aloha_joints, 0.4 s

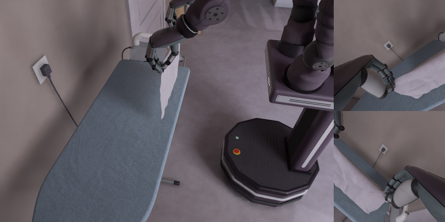R joints -62 43 -16 81 -43 44 64, 600 222 1159, 11 1 -99, 98 15 11, 0, tips 15 42 138, 20 54 141, 4 49 140, -12 45 136, -27 47 121. L joints -3 8 -20 88 0 37 -24, 602 473 1163, 12 1 -99, -99 -1 -12, 0, tips 15 -39 138, 21 -51 140, 4 -48 140, -12 -44 136, -27 -47 121. Torso joints 530. Camera 437 1115 1622, 16 -69 -71, -97 -22 -1
[-0.046, 0.144, -0.357, 1.529, -0.008, 0.647, -0.413, 0.00, 0.015, -0.039, 0.138, 0.021, -0.051, 0.140, 0.004, -0.048, 0.140, -0.012, -0.044, 0.136, -0.027, -0.047, 0.121, -1.082, 0.757, -0.283, 1.409, -0.744, 0.773, 1.109, 0.00, 0.015, 0.042, 0.138, 0.020, 0.054, 0.141, 0.004, 0.049, 0.140, -0.012, 0.045, 0.136, -0.027, 0.047, 0.121, 0.530]

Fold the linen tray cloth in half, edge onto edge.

[-0.116, 0.086, -0.356, 1.627, -0.105, 0.597, -0.297, 0.00, 0.019, -0.067, 0.125, 0.019, -0.032, 0.132, 0.005, -0.040, 0.135, -0.012, -0.044, 0.136, -0.027, -0.047, 0.121, -1.090, 0.685, -0.317, 1.504, -0.764, 0.731, 1.111, 0.00, 0.019, 0.069, 0.125, 0.019, 0.032, 0.131, 0.005, 0.041, 0.136, -0.012, 0.045, 0.136, -0.027, 0.047, 0.121, 0.530]
